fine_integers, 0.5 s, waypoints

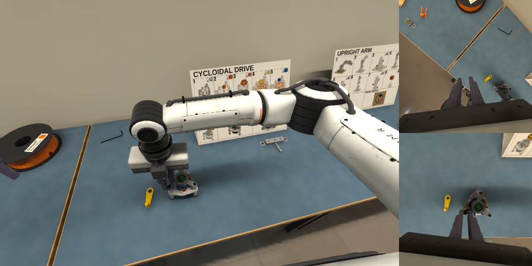R 377 46 101, 0 0 -100, -5 -100 0, 14. L 330 311 305, 0 0 -100, 82 -58 0, 21. Base. Head -9 48. Camera 148 -12 572, 66 -10 -74, -15 -99 0
37708,4637,10051,31383,-862,-64,1376,32998,31065,30519,-27891,-14439,72,2089,0,0,0,-1486,8387

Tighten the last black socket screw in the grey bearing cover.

37691,4691,9559,26633,16675,-51,1376,32994,31064,30526,-27891,-14443,72,2089,-1,-1,0,-1512,8380
